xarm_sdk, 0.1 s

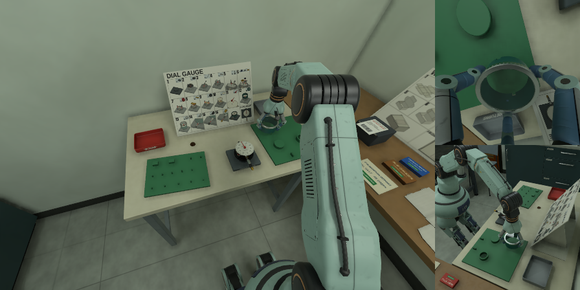R 580 -241 56, 0 0 -100, 79 62 1, 79, tips 0 -47 146, 40 24 146, -41 24 146. Base. Head -17 50. Camera 47 187 649, 62 -19 -77, -29 -96 0
arm.set_servo_cartesian([579.6, -240.7, 56.1, 179.7, 0.0, 128.2])
arm.set_gripper_position(472)
arm.move_thumb(0.0, -47.4, 146.2)
arm.move_index(40.4, 23.5, 146.3)
arm.move_middle(-41.4, 24.3, 146.4)
base.move(0.0, 0.0, 0.0)
head.move(-17.0, 49.9)

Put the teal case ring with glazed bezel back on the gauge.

arm.set_servo_cartesian([579.6, -240.7, 59.9, 179.7, 0.0, 128.2])
arm.set_gripper_position(384)
arm.move_thumb(0.0, -17.0, 138.2)
arm.move_index(3.6, 1.8, 131.3)
arm.move_middle(-3.6, 1.8, 131.4)
base.move(-0.1, 0.0, 0.0)
